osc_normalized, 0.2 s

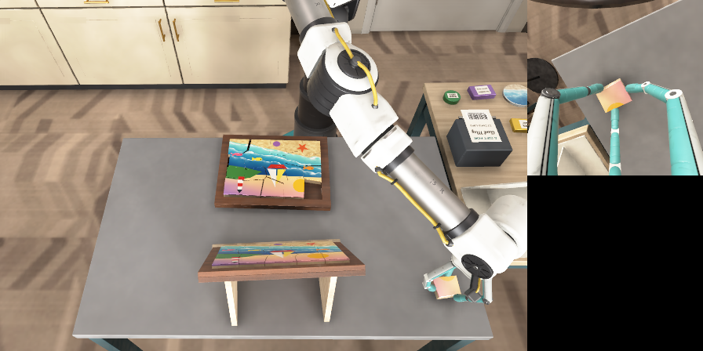R 715 -201 850, 0 0 -100, -100 -9 0, 45, tips 0 -29 199, 24 14 199, -26 15 200. Base. Camera 767 -687 1734, -48 29 -83, 53 85 -2

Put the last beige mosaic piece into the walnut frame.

[-0.100, -0.013, 0.107, -0.001, -0.001, 0.089, 0.65, 0.000, 0.000, 0.000, 0.000, 0.000, 0.000, 0.000, 0.000, 0.000, 0.000, 0.000, 0.000]
